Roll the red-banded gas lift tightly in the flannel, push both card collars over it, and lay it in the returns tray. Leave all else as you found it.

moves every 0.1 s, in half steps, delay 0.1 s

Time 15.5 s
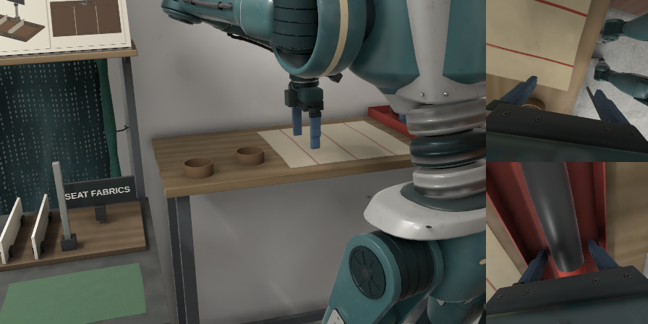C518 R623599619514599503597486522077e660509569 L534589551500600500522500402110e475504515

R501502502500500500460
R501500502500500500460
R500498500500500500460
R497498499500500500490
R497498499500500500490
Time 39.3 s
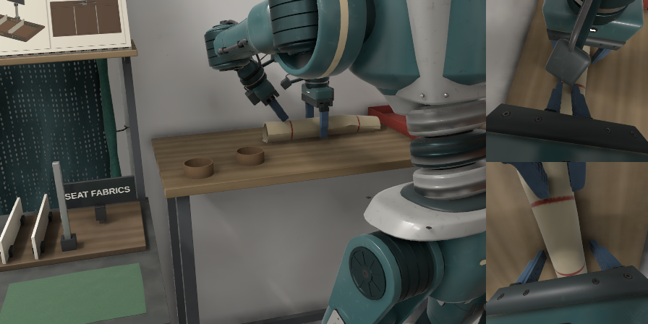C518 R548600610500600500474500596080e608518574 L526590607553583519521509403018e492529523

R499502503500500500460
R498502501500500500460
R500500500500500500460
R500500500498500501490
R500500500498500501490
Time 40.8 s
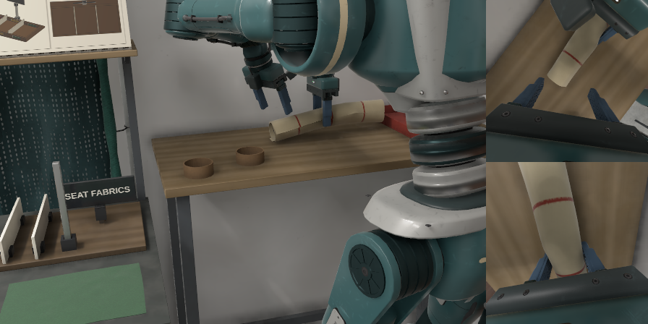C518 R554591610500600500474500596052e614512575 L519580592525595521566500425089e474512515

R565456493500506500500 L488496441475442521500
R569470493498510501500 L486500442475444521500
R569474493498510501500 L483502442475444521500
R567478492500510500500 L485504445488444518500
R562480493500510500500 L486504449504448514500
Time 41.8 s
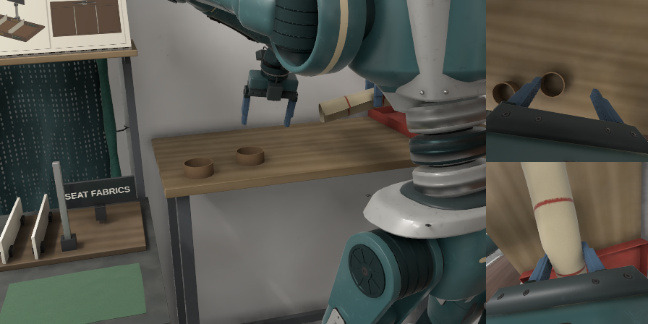C518 R588580606500600500490500599052e649501573 L511582566480593531597515517095e470493509

R513492498 L481514472544456509500
R502494499 L481518474545454511500
L481518479545456511500
L486520483542462509500
L491524487530472506500
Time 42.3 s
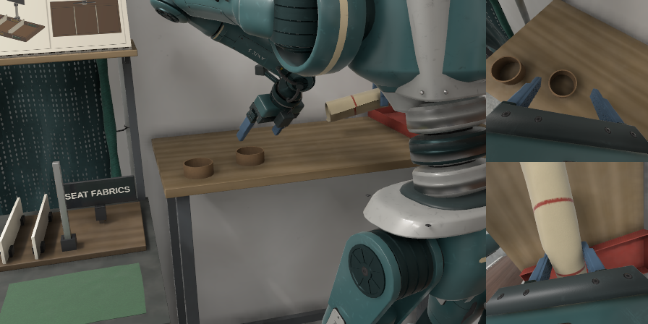C518 R591580606500600500492500600052e653501571 L506586559455571554581505559095e470502511

L493520490517484503500
L497510495
hold
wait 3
R499492498
R499490498
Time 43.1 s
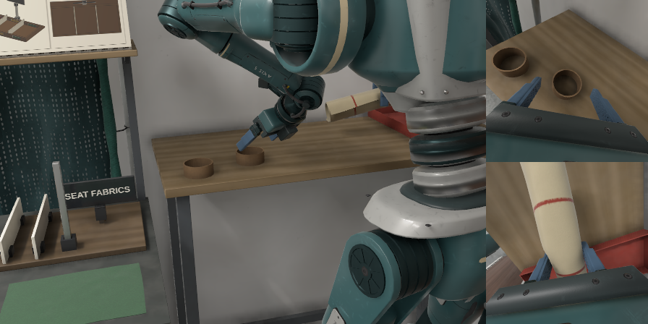C518 R591580606500600500492500600052e653501571 L505590557449564557574500567095e473510514

hold
hold
hold
L498502501
L492520510
L487538520500498500500
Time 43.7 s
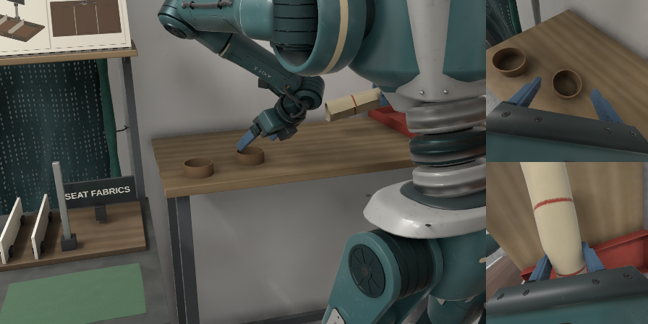C518 R591579606500600500492500600052e653501571 L505590558449564557574500567095e473510514

L485540524
L484534523
L485526517e504508502
L487518513500500500471
L493508507
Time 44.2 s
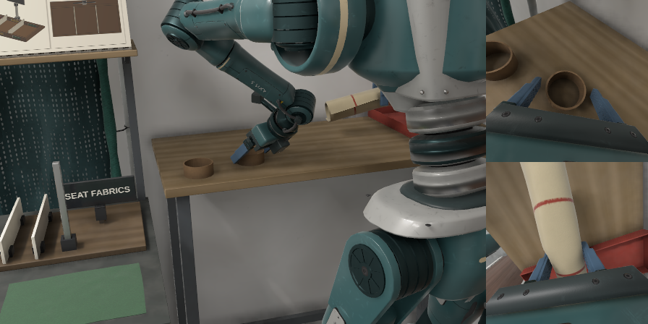C518 R591579606500600500492500600052e653501571 L501600563448564556574500568095e474515515

hold
hold
hold
hold
L498494501
L501474504
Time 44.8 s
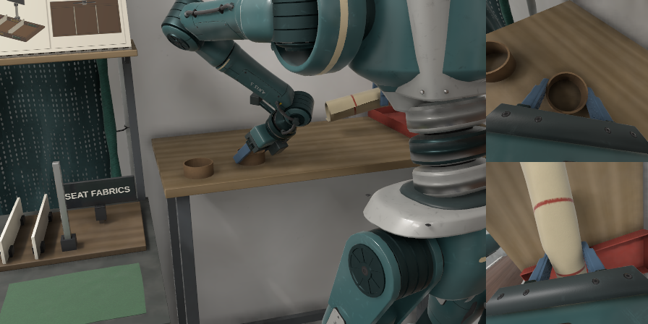C518 R591579606500600500492500600052e653501571 L500601564448564556574500568068e474516515

L505452508
L511446517499500496500
L515450526498498487500
L522460533493494471500e488466489
L528468539490490456500e482470483
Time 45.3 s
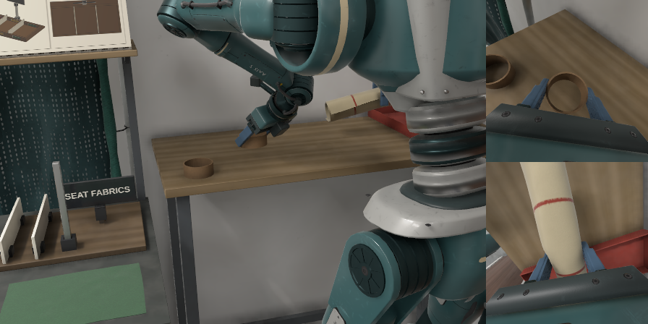C518 R591579606500600500492500600052e653501571 L502590568451567555573498568068e472509514

L534476540488490448500
L535480542486488447500
L537486542486488447500
L539488544489490447500
L540490543489490447500
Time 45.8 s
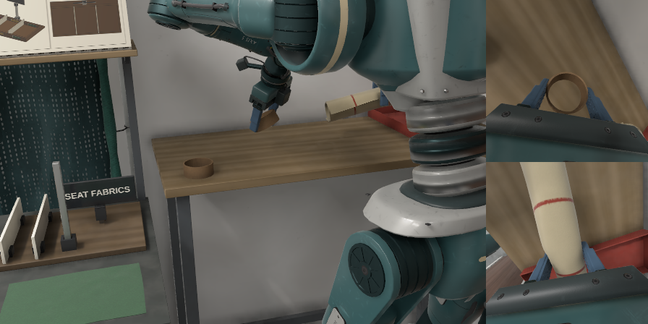C518 R591579606500600500492500600052e653500571 L511584579482589542559476577068e468506510

L539492541488488448500
L541494540486488447500
L541494537486490447500
L540496536489488447500
L538496532488488448500
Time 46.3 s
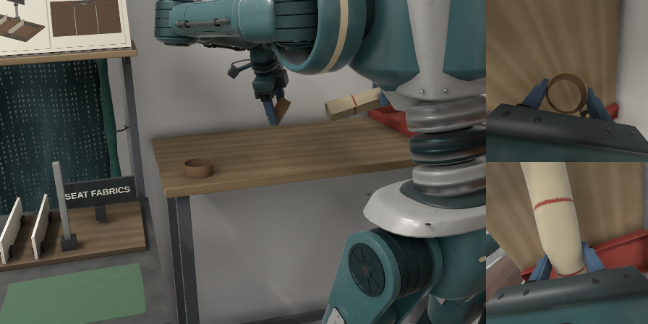C518 R591579606500600500492500600052e653500571 L522582591524592530534463587068e470515511

L539496530488490448500
L539496527488488448500
L538496525489488447500
L537494524489488447500
L534496519488488448500
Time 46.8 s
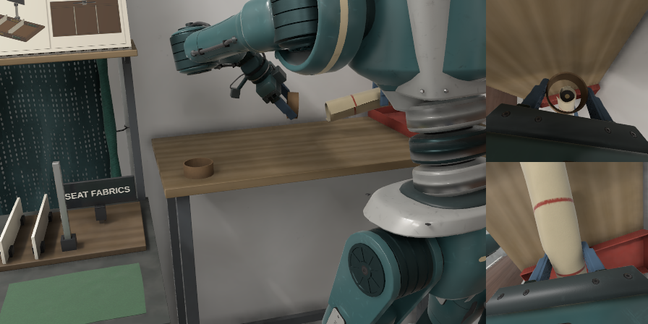C518 R591579606500600500492500600052e653500571 L533582599563573524505465594068e477530514

L533496514487488451500
L530498509492492462500
L525500505495494474500
L514500503497496488500
hold
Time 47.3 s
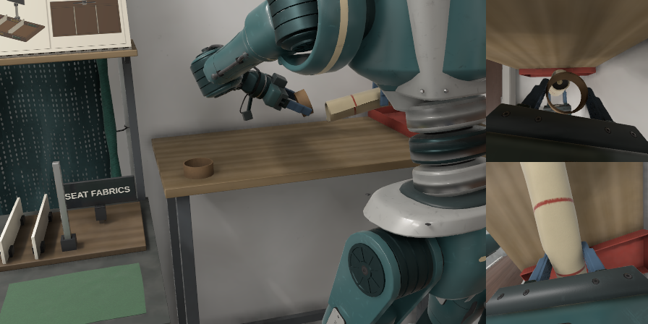C518 R591579606500600500492500600052e653500571 L542581603585546525484477596068e486540516

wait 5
L499498498
hold
hold
L502498499
R501490497
R501474497
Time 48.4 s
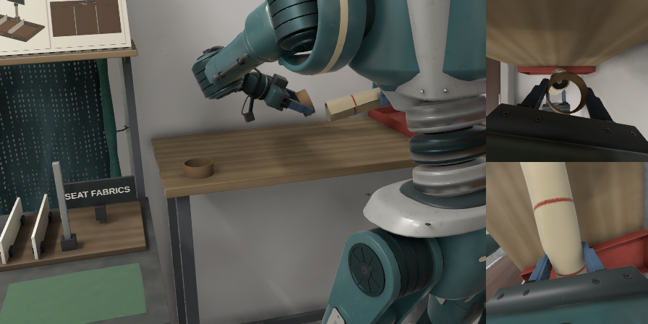C518 R591579606500600500492500600052e653500571 L542581603585545525483478596068e487541516

R500458500 L502500499501500497500
R498452501 L512508497502500492500
R499460498 L525518498501498487500
R499474498 L535518499500498486500
L538512499502498484500
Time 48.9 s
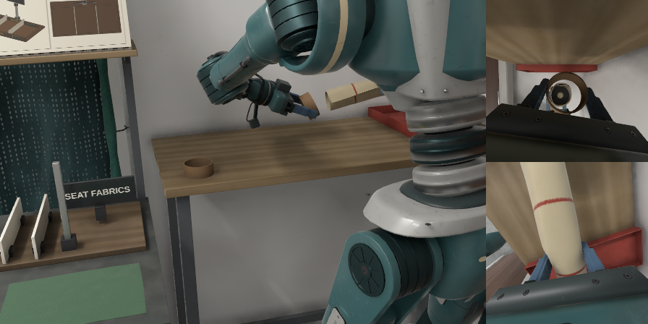C518 R591571606500600500493500600052e655497571 L546584603588539526481479596068e489543515

L539504501503498486500
L537496502503498486500
L524484501
L511480498499500498500
L504484499498500511500
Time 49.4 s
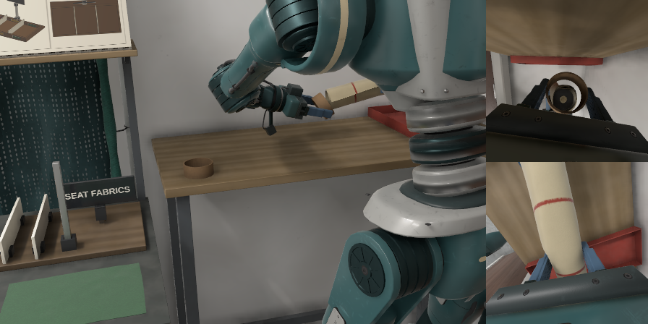C518 R591571606500600500492500600052e655497571 L555583603592529528478479595068e495548515

L510492501497500521500
L512492500498500526500
L513490498497500528500
L512492500497500528500
L514492500498500526500
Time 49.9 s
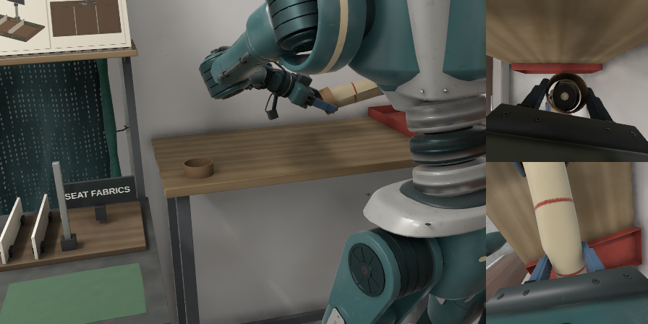C518 R591571606500600500492500600052e655497571 L558580603583548527482477596068e490541517

L532488501498500516500
L547486503
L553486504
L551486505
L545488504
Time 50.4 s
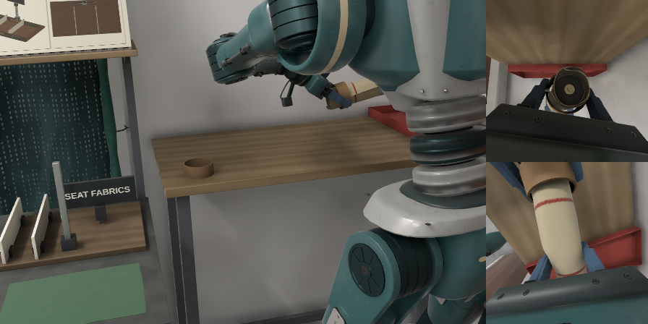C518 R591571606500600500492500600052e655497571 L568577604578556527484477596068e493535521

L540490502
L524492501
hold
hold
hold
L502498499500500500527
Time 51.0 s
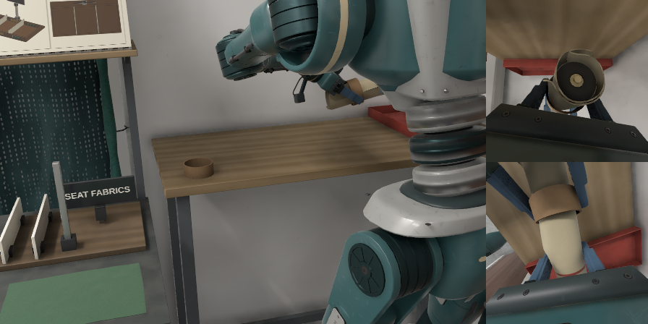C518 R591571606500600500492500600052e655497571 L575575605578556527484476596068e498534524

hold
hold
hold
hold
hold
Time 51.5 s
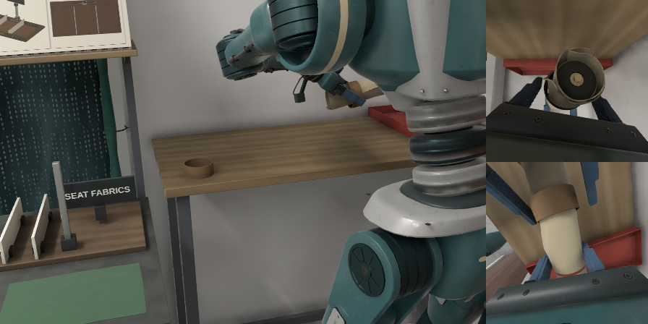C518 R591571606500600500492500600052e655497571 L575575605578556527484476596095e498533524

L486490493
L462472486
L445460481
L442458478500502500500
L432466477493498512500
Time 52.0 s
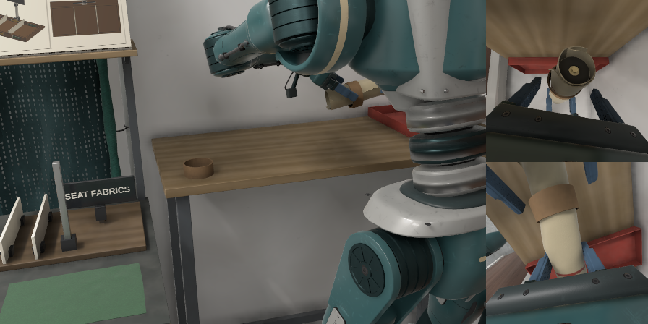C518 R591571606500600500492500600052e655497571 L568570603578556527484476596095e490531521

L414482475483492533500
R499494498500518500500e497494499 L401498467478488546500
R498494497500548500500 L398508457474486551500
R497494495500570500500 L398516447472484552500
R497496492500576500500e497490499 L403520444475484553500
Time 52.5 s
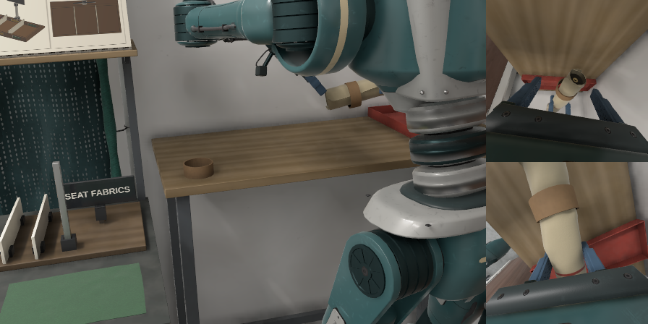C518 R591571606500600500510500600052e654497571 L544567595555580522481486597095e477514517

R497496492502576499500e493486500 L406524440475486553500
R497496495502576499500 L407524439472486552500
R497496495501578502500 L408524436472486552500
R497496495501576502500 L413524437475486553500
R497494495502578499500 L415526436473486554500
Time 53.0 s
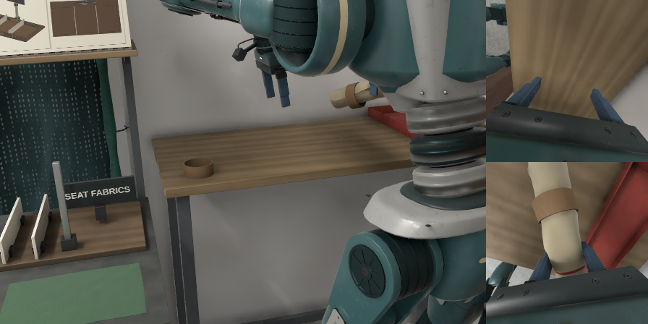C518 R590572604500600500573500568052e653495570 L518572579508600505471498596095e474499514

R496494493502576499500 L419524438472486552500
R496496493502578499500e493488500 L421524437472486552500
R498498494500578500500e493488500 L423524438473486554500
R497496495500578500500 L427522440473484554500
R497496495502578499500 L434522443474484551500
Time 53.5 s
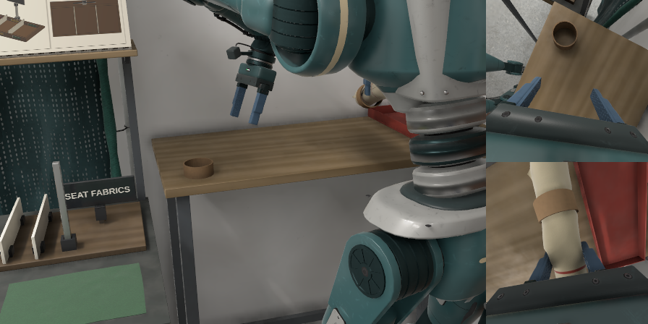C518 R589573603500600500600500501052e652493570 L495578562461590480457502590095e479495517

R496496493502576499500 L442524447476488544500
R496496493502576499500 L445526450481490536500
R497496495502576499500e501508502 L453532457489494524500
R497496495500578500500 L463540465495498511500
R498496494500578500500 L475534476e475530488
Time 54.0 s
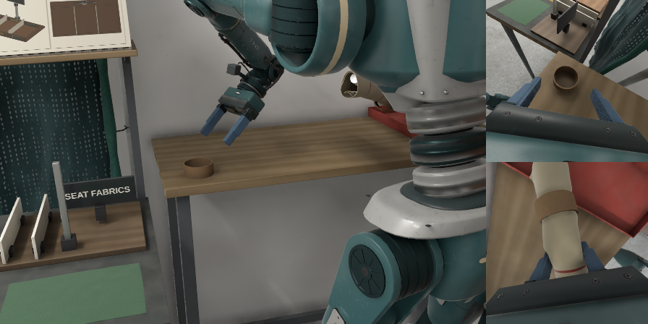C518 R588574601500600500575500434052e652493571 L479585549436565460447500585095e483502521

R497494492502576499500
R496496493502578499500 L498502497
R497496495500578500500
R498496497499560498500
R498494497499528498500
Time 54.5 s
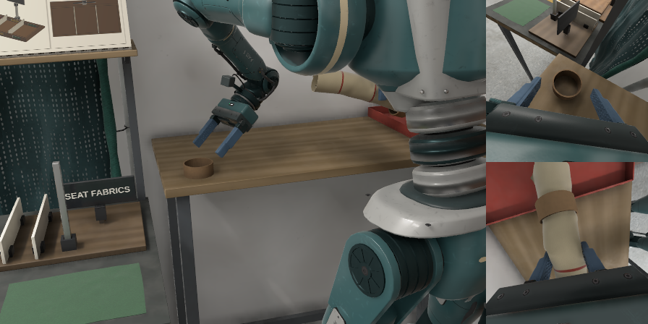C518 R587574600500600500512500401052e651493571 L476590546435564459447500584095e480506519

hold
R502492499
hold
hold
hold
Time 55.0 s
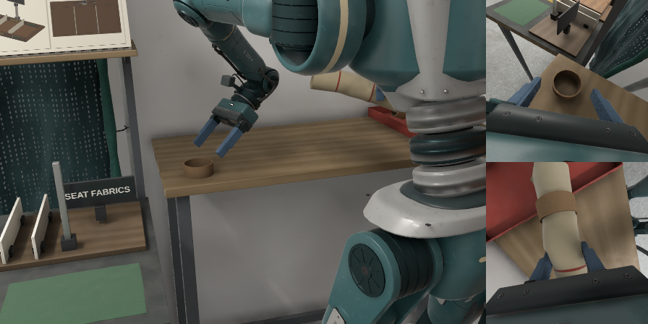C518 R587575600500600500499500400052e651493571 L476589546435564459447500584095e480506519

L488520496
L477538491e486532493
L473540489e478540485
Re497494499 L473534489e477536484
L477526487e480528484
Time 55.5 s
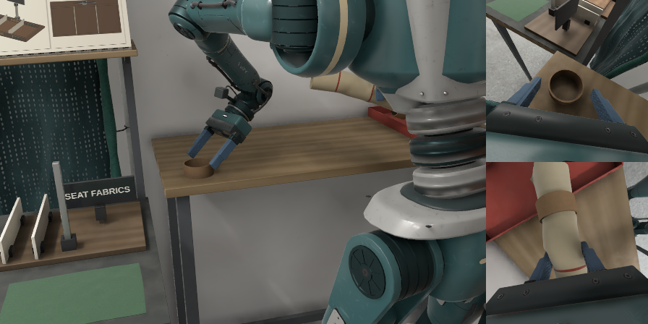C518 R587575600500600500499500400052e651493571 L471597544435564459446500584095e478511518

L482518488500500500470e483520485
L491510494
L497502499
L500500500
hold
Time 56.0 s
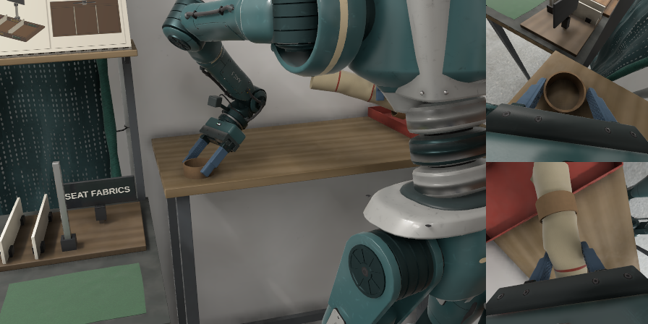C518 R587574600500600500499500400052e651492571 L468600542435564459446501584073e475516515

hold
L500492500
L508460509
L516424521502500499500
L528414535504504492500
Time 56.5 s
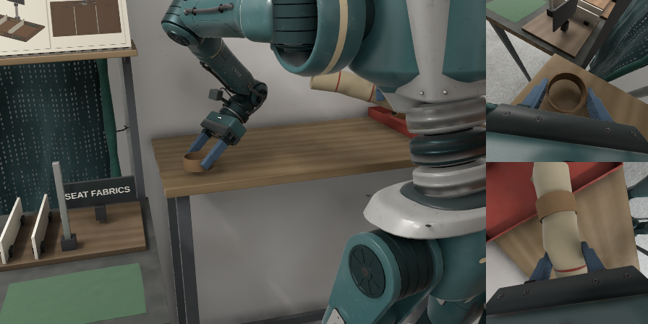C518 R587575600500600500499500400052e651492571 L469594544435564459447500585069e474514515

L536422548507508486500
L545432557512512475500
L548440562517518465500
L552446564520520458500
L554450565520520458500
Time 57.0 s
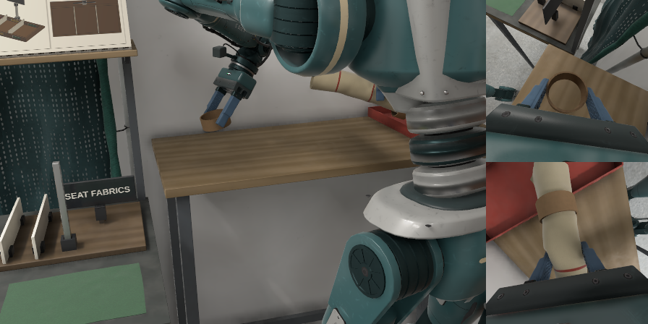C518 R587575600500600500499500400052e651492571 L481575559448581474457502590069e474501514

L556454566520520458500
L558456567522522457500
L559460564522520457500
L560464561522520457500
L560466561522520457500
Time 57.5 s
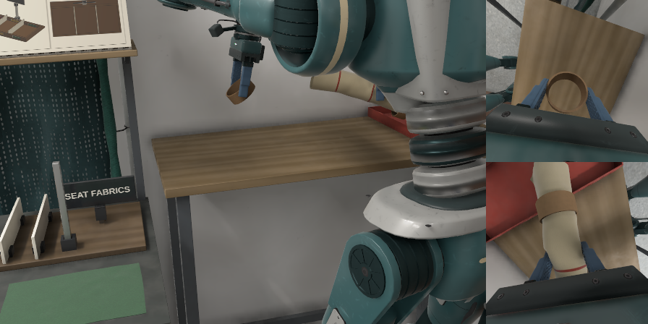C518 R587574600500600500499500400052e651492571 L497563577483598498475498597069e472497512

L560466559520520458500
L561470556520522458500
L560474551522522457500
L558478548522520457500
L556480542522520457500
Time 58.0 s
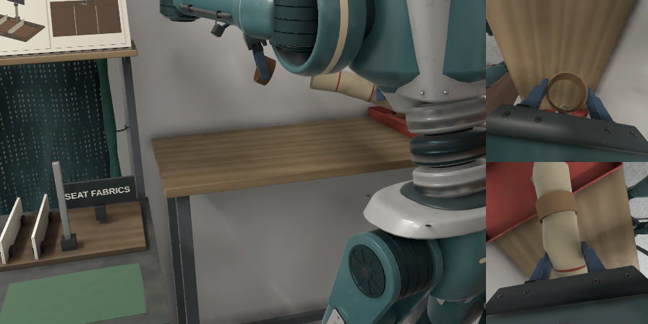C518 R587574600500600500499500400052e651492571 L513555593525596515493486599069e472503513

L555486536522520457500
L553492530520518458500
L548500521516514466500
L540506514512510478500
L525504505505506489500
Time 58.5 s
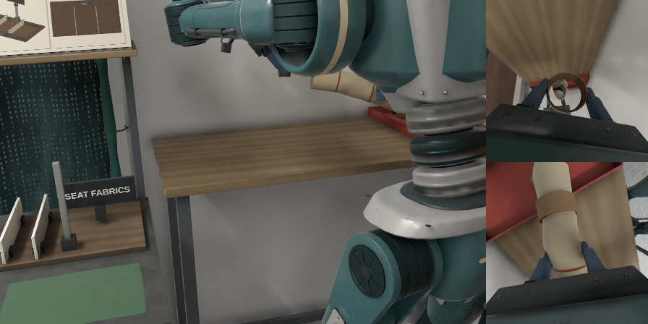C518 R587574600500600500499500400052e651492571 L528554601559577523501471596069e475514515

hold
hold
hold
hold
L508520497501498497500
L520540494500498493500
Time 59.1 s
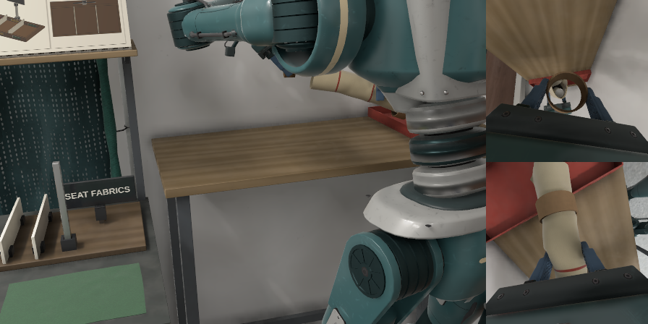C518 R587574600500600500499500400052e651492571 L530555601562575523502469595069e476517516

L533542495501498490500
L541530497502498492500
L532508498499500496500
L518490498
L509482499
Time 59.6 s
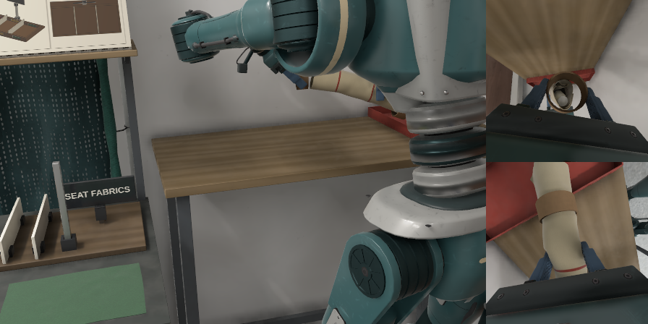C518 R587574600500600500499500400052e651492571 L538562601566571523499469595069e477523516

L511484498501500502500
L513490498500500514500
L516496499499500527500
L518500498500500533500
L517500496500500533500
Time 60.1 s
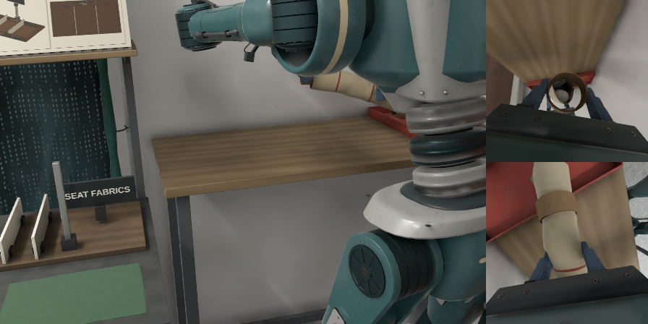C518 R587574600500600500499500400052e651492571 L542559601556579523503470595069e479517518

Re500500500 L515500497500500533500e529450519
L516500499499500532500e534458519
L531506499499500520500e535478517
L542514499500500507500
L547518498
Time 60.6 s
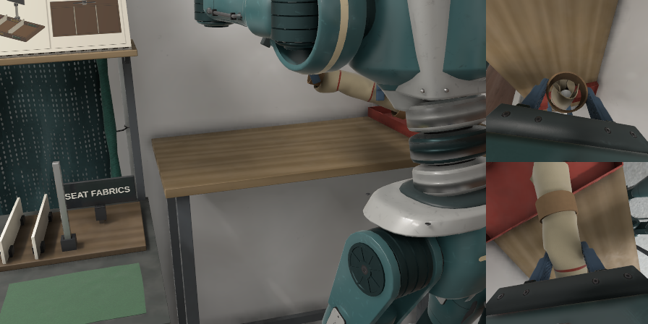C518 R587575600500600500499500400052e651492571 L548561601535591523511471595069e488507523

L549516499
L547518498
L545516499
L543514500
L542514499
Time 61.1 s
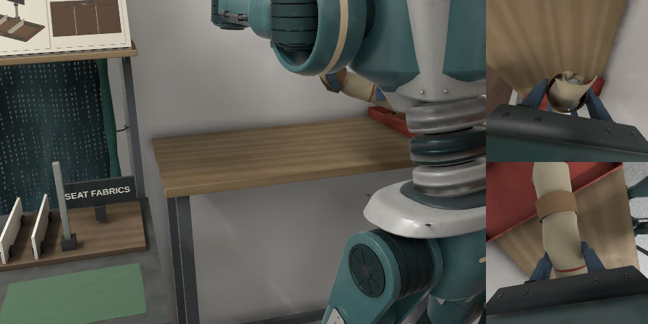C518 R587574600500600500499500400052e651493571 L561565601535591524511471595069e496509527

L539514498
L532512498
L519506500
hold
hold
